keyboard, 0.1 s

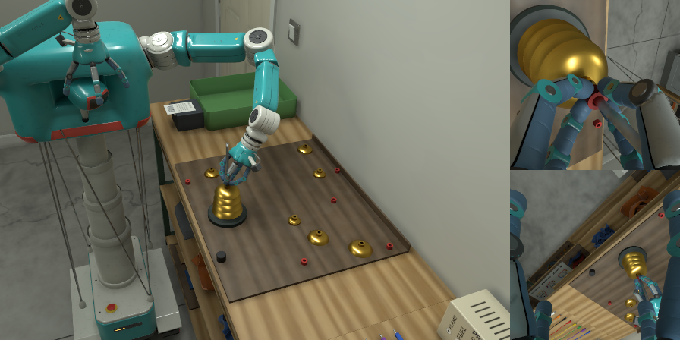R -382 544 1066, 0 100 0, 94 0 34, 126, tips 0 -73 123, 72 0 123, 0 72 123, -72 0 123. L -49 850 1093, -46 87 -18, -33 -36 -88, 12, tips 0 12 124, 11 0 122, 0 -13 123, -14 0 123. Base. Camera 998, 2 60 80, 100 -3 0

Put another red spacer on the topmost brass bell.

L> x12 middle 0 -1 0
